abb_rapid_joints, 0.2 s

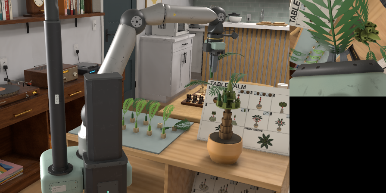R joints 68 20 -21 74 8 87 3, 107 -520 366, 1 0 -100, -100 2 -1, 11. Torso joints 516. Base. Camera -1272 202 686, 92 -28 -28, -28 -96 2
MoveAbsJ [67.8,20.4,-21.3,73.8,7.7,86.9,3.1], vmax, fine, tool0;
g_MoveTo 10.6;
Set_torso [515.9];
Set_base [0.0,0.0,0.0];

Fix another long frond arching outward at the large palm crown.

MoveAbsJ [73.6,24.4,-22.5,67.0,9.5,90.1,-2.8], vmax, fine, tool0;
g_MoveTo 0.0;
Set_base [-0.1,0.0,0.0];
